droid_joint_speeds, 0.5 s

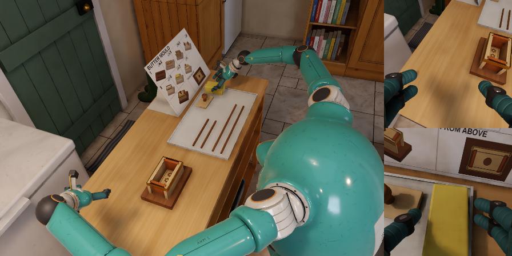R joints 70 79 -74 65 -64 31 -123, 647 -501 882, 63 16 -76, 35 -93 10, 70, tips 0 -44 146, 12 42 146, -12 43 146. L joints 69 86 -48 73 131 -70 29, 568 390 1058, 36 -61 -70, -87 -50 0, 81, tips 0 49 145, 12 -49 147, -12 -49 147. Torso joints 463. Base. Camera -61 648 1855, 44 -57 -69, -83 -56 -7

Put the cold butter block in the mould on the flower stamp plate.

[-0.02, -0.03, 0.01, -0.03, 0.01, -0.01, -0.03, 0.72, 0.000, 0.037, -0.002, 0.000, -0.028, -0.001, 0.000, -0.026, -0.001, 0.00, 0.00, 0.00, 0.00, 0.00, 0.00, 0.00, 0.36, 0.000, 0.000, 0.000, 0.000, 0.000, 0.000, 0.000, 0.000, 0.000, 0.000, 0.000, 0.000, 0.000]
